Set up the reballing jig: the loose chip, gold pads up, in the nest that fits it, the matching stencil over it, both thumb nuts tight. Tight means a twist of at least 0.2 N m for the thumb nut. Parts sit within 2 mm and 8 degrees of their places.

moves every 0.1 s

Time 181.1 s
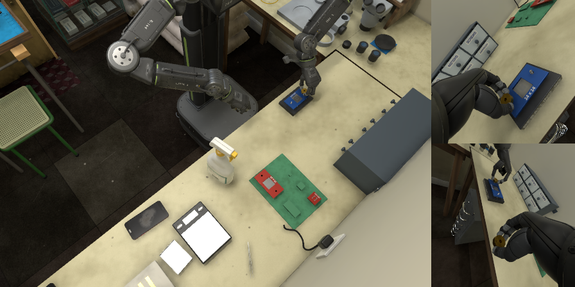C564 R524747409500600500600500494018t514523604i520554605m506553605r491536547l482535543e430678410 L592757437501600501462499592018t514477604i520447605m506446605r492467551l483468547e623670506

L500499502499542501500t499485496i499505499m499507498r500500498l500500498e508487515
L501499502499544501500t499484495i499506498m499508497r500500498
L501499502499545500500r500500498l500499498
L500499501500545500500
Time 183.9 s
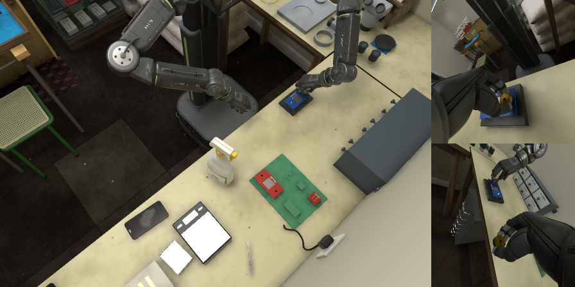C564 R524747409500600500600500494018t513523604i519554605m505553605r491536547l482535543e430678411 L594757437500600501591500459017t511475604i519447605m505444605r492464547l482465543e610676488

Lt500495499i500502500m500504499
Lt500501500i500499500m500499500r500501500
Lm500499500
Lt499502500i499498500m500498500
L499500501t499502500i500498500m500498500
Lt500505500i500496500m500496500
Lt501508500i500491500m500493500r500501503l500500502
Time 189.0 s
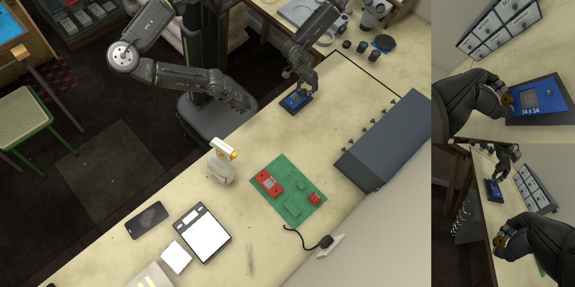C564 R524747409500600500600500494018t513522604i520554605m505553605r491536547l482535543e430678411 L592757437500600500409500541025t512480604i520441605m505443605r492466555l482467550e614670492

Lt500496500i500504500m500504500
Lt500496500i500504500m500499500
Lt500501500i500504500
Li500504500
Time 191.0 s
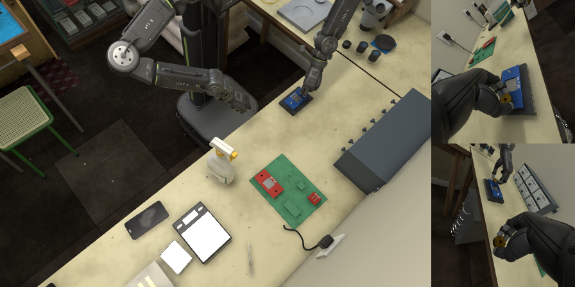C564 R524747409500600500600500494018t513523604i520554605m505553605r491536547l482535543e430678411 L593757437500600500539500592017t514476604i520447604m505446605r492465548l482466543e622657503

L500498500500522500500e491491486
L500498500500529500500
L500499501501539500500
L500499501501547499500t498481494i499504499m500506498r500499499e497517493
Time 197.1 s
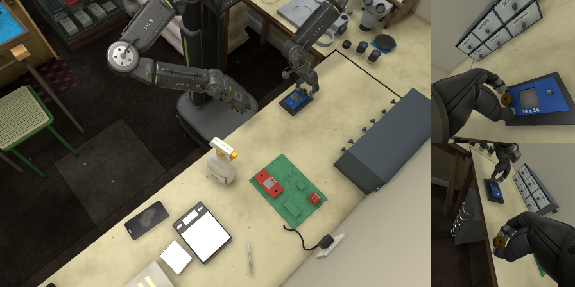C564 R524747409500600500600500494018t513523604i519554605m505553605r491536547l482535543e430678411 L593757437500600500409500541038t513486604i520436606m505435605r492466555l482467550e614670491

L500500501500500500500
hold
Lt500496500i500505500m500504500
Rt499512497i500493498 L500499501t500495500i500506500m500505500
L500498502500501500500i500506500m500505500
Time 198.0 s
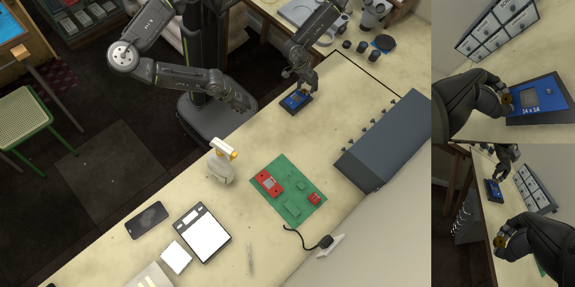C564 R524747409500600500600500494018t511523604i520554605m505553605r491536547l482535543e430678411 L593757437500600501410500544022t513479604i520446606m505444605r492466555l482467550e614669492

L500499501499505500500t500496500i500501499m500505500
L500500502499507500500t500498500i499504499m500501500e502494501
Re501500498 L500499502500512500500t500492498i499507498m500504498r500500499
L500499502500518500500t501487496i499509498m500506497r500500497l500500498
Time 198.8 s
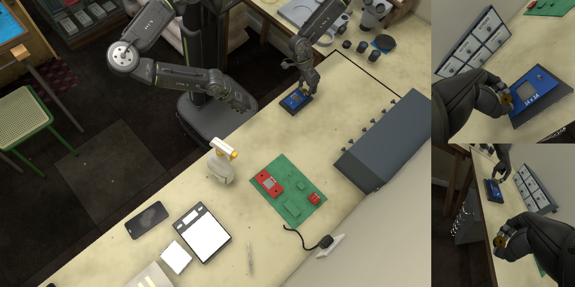C564 R524747409500600500600500494018t512523604i520554605m505553605r491536547l482535543e430678410 L593757437500600501438500579018t513477604i521448606m505446605r492466552l482466547e619668499

L499500502500539500500t501482495m499509497r500500498l500500498
L499500502500542500500r500500498l500500498e514502528
L500500502500544501500r500500498e511498524
L500500502499546501500m500509496r500500498l500500498
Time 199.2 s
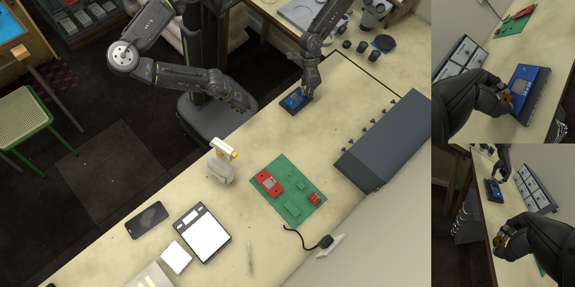C564 R524747409500600500600500494018t513522604i520554605m505553605r491536547l482535543e430678410 L592757437501600501484499599017t513477604i521448606m504446605r492466550l482466545e625669508

L500500502499547501500
L500500501499544501500
L500499501500534500500r500499499l500499499
L501499501500523500500
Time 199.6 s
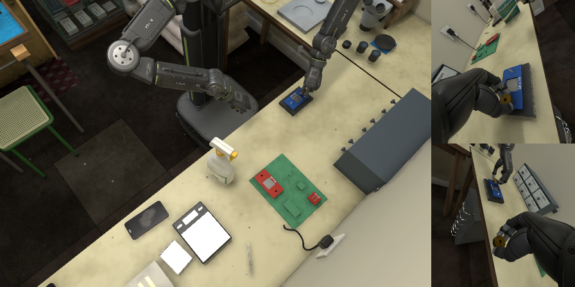C564 R524747409500600500600500494018t513522604i520554605m505553605r491536547l482535543e431677410 L592757437500600500532500595017t513477604i521449606m505446605r492466548l482466543e624660506

L501499501500515500500
L501499501500512500500
L500499500499512500500t501482494m500508497r500499499
L500499501499512500500e495496492
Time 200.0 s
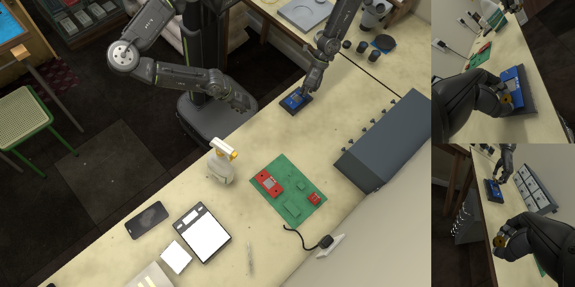C564 R524747409500600500600500494018t513522604i520554605m505553605r491536547l482535543e431677410 L593757437500600499547500588017t514477605i521449606m505447605r492465547l482465543e621656501

L500499501500512500500e497499496
L501500502501515500500
L501500502501525500500e497505495
L500499502500537500500e498513495
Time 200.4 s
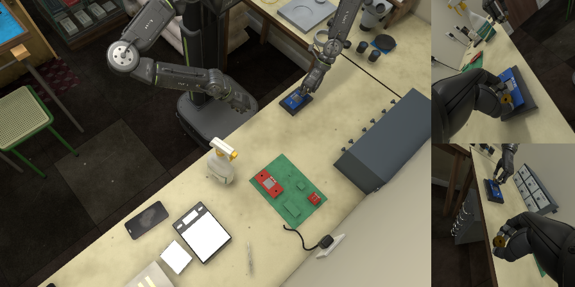C564 R524747409500600500600500494018t513522604i520554605m505553605r491536547l482535543e430678410 L593757437500600500566500575017t514477604i521449606m505447605r492465547l482465543e620656499

L500499501500544500500e499522496
Re501501500 L500499501500546500500e499530497
L500499501500545499500e497534496
L500499502500543499500e494534493
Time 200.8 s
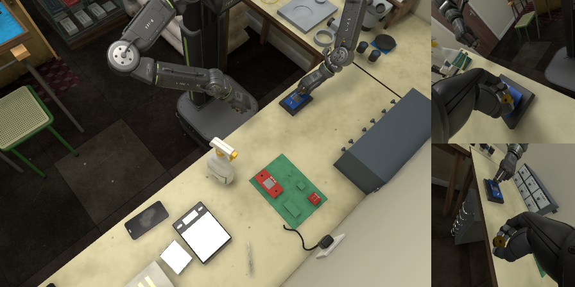C564 R524747409500600500600500494018t513522604i520554605m505553605r491536547l482535543e430678410 L593757437500600500593500536017t514477604i521449606m505447605r492465547l482465543e619664498

L501499502500540499500
L501499501500538500500
L500499501500535500500
L500499501500532500500
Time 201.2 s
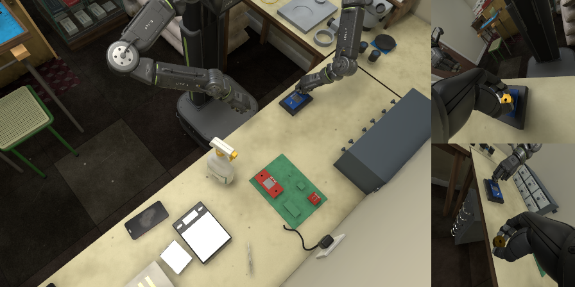C564 R524747409500600500600500494018t513522604i520554605m505553605r491536547l482535543e430678410 L593757437500600500599500485017t513477604i521449606m505447605r492465547l482465543e615672493

L500500501500528500500
L500499501500523500500
L500499501500515500500
hold
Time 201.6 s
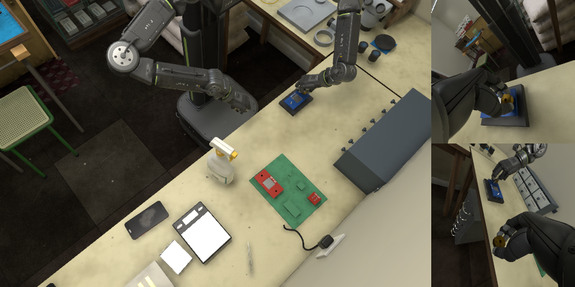C564 R524747409500600500600500494018t513522604i520554605m505553605r491536547l482535543e430678410 L593757437500600500592500460017t514477604i521449606m505446605r492465547l482465543e610674488

hold
hold
Lt499483494m500507497r499499500
Lt500492498i499505499m500504499
L500499501500499500500t500501500i500499500m500500501r500501500
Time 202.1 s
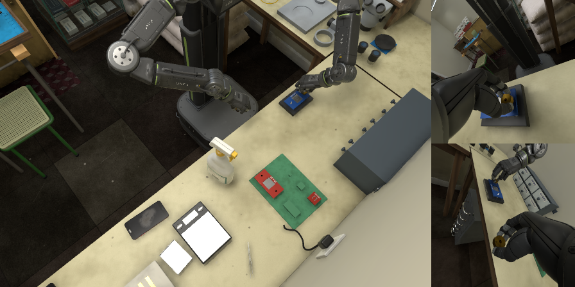C564 R524747409500600500600500494018t513522604i520554605m505553605r491536547l482535543e430678410 L593757437500600500591500460017t513477604i521449606m505446605r491464547l482465543e609674487

L500499501500498500500m500499500r501501500
L500500502500497500500t500501500i500498500m500498500
L499500502500497500500t500502500i500498500m500498499
L499499502500495500500t500503500i500497500m500497500
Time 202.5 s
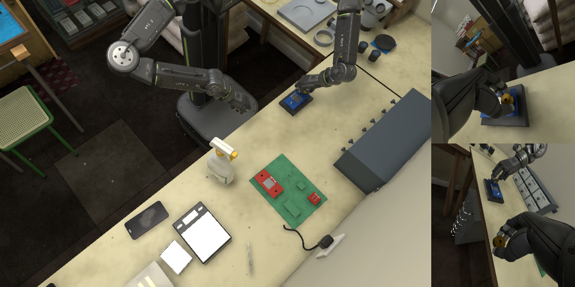C564 R524747409500600500600500494018t513522604i520554605m505553605r491536547l482535543e430678410 L593757437500600501593500462022t513479604i521446606m505444606r492465547l482465543e610674488

L499499502500487500500t500509500i499489499m500492500r500501502l500501502
L499499502499477500500t499507500i499490499r499501505l500502504
L499500502499467500500t499504500l501502505
L500499501499461500500t499500500i500498500l500500502
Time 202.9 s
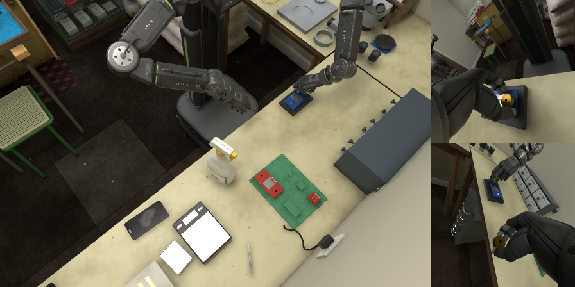C564 R524747409500600500600500494018t513522604i520554605m505553605r491536547l482535543e430678410 L593757437501600500599500485037t513486604i520436605m505437606r492466551l482467546e614672492

L500499501500454500500r500500502l500500501
L499499500500449500500t500499500r500500502l500500501
L499499500499444500500l501501502
L499498501499444501500r500500502
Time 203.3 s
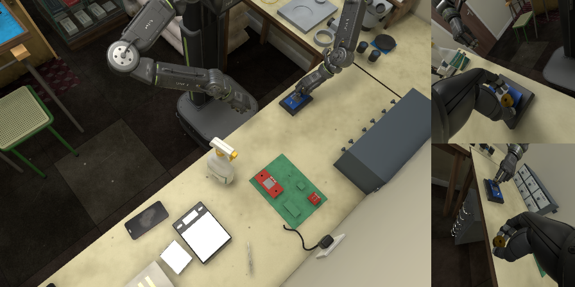C564 R524747409500600500600500494018t513522604i520554605m505553605r491536547l482535543e430678410 L592757437501600501591498542037t512485604i520436606m505436606r492466554l482467548e621667501

L500498502499456501500r500500502
L500498502499471501500l500500501
L500499501499482500500
L500499500499486500500
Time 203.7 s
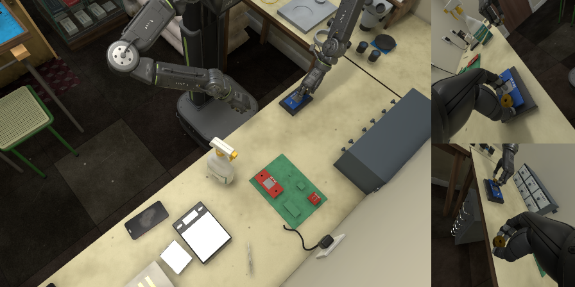C564 R524747409500600500600500494018t513522604i520554605m505553605r491536547l482535543e430678410 L592757437500600500565500576037t512485604i520437606m505436606r492466555l482468550e622660503

L500500501500487500500
L500500501500488500500
L499499501500488500500
L500499501500488500500
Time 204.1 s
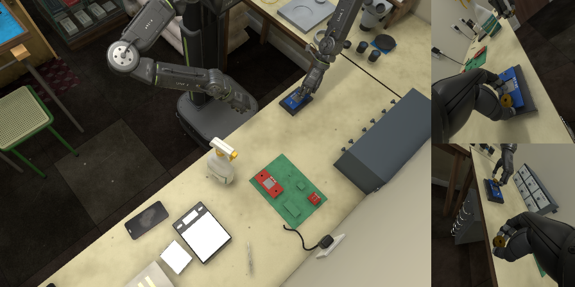C564 R524747409500600500600500494018t513522604i520554605m505553605r491536547l482535543e430678410 L592757437500600500552500585037t512485604i520437606m505436606r492466555l482468550e621657501

L500499500499488500500
L500498500499487500500e499497499
L500499501500475500500e503502504
L500500502500458500500e508515511
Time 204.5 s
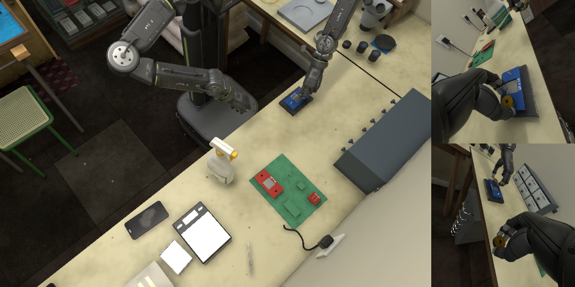C564 R524747409500600500600500494018t513522604i520554605m505553605r491536547l482535543e430678410 L592757436500600499536502593037t512485604i520437606m505436606r492466555l482468550e620655500

L501501504502445500500e509525513
L501501505501440500500
L501500504501440500500e497529495
L500499502500442500500
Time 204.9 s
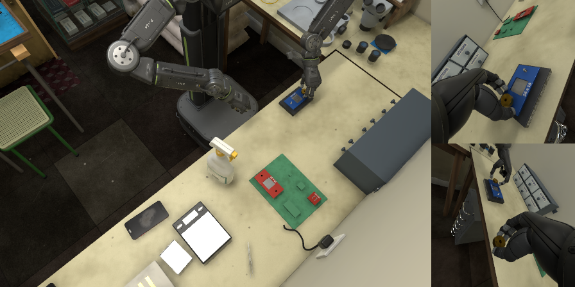C564 R524747409500600500600500494018t513522604i520554605m505553605r491536547l482535543e430678410 L592757437500600501469499595037t513485604i520437606m505436606r492466555l482468550e622664503

L499499500499446499500e486521478
L499499501499451499500
L500499501499457499500e484515478
L500499501500463499500e483506477
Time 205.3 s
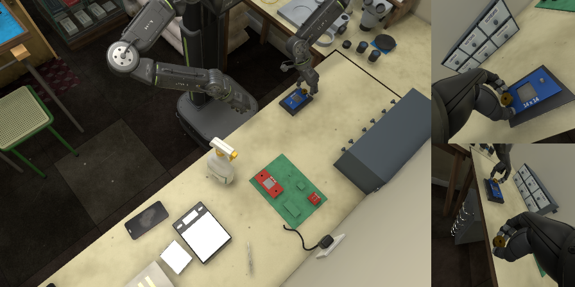C564 R524747409500600500600500494018t513522604i520554605m505553605r491536547l482535543e430678410 L592757437500600501421499561037t513485604i520437606m505436606r492466555l482468550e618671497

L500499501499474499500e485500480
L500499500499485499500
hold
hold
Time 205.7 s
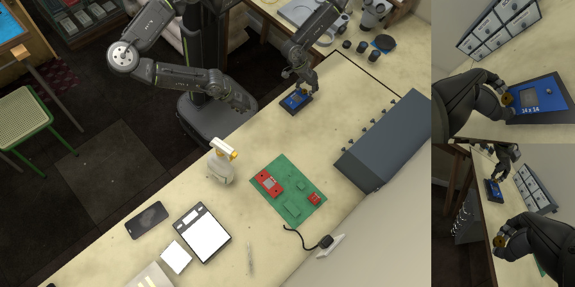C564 R524747409500600500600500494018t513522604i520554605m505553605r491536547l482535543e430678410 L592757437500600500409500541037t513485604i520437606m505436606r492466555l482468550e614671492

hold
L500499501500501500500t500499500i499502500m500502500e499495498
Lt500495500i499506500m500506500
L500499501500502500500
